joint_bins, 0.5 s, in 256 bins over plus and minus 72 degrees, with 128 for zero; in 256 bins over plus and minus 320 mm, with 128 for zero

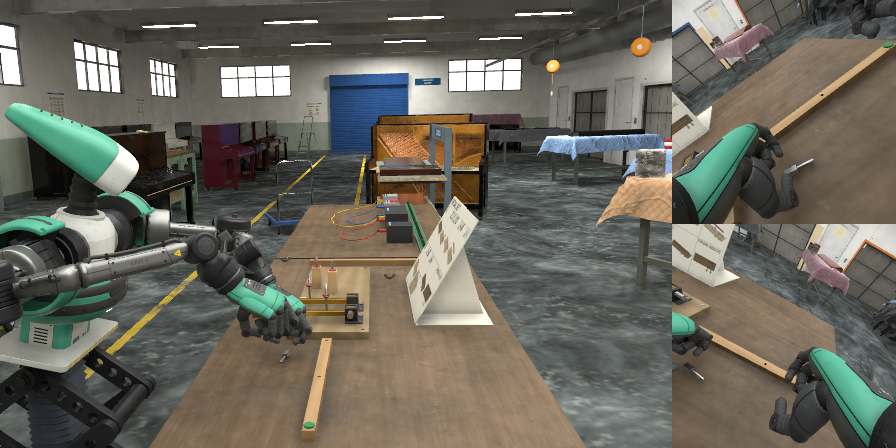R joints 125 76 -105 115 81 -58 47, 542 -261 964, 0 22 -98, 100 0 0, 14, tips 17 27 106, 17 67 108, 6 44 74, -10 40 66, -21 39 59. L joints 93 21 -85 99 50 -73 77, 544 -77 876, -2 -16 -99, -99 15 0, 15, tips 17 -26 106, 17 -68 107, 6 -44 74, -10 -40 66, -22 -39 60. Torso joints 181. Base. Camera 740 -1320 1376, -6 98 -18, 100 6 -2

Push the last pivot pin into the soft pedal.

128 128 128 128 128 128 128 37 128 128 128 128 128 128 128 128 128 128 128 128 128 128 128 124 128 126 127 123 131 129 40 128 128 128 128 128 128 128 128 128 128 128 128 128 128 128 128 128 128 128
